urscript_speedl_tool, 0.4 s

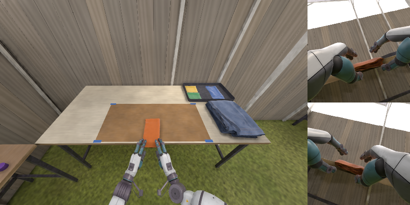R 27 767 318, -40 51 76, 0 -83 55, 72, tips 22 49 152, 31 140 149, 5 143 153. L -69 767 316, 39 51 77, 0 83 -56, 71, tips 22 -51 152, 31 -141 149, 6 -143 153. Base. Head 0 42. Camera 1549, 0 67 74, 100 0 0

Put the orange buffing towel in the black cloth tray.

speedl(in_tool([-0.037, 0.031, 0.089, 0.00, 0.00, 0.00]), a=5) # right
rq_move(104) # right
set_thumb([0.000, 0.000, 0.000]) # right
set_index([0.002, 0.004, -0.002]) # right
set_middle([0.000, 0.000, 0.000]) # right
speedl(in_tool([-0.036, -0.031, 0.085, 0.00, 0.00, 0.00]), a=5) # left
rq_move(103) # left
set_thumb([0.000, 0.000, 0.000]) # left
set_index([0.000, 0.000, 0.000]) # left
set_middle([0.000, 0.000, 0.000]) # left
set_base([0.000, 0.000, 0.000])
set_head([0.00, 0.00])
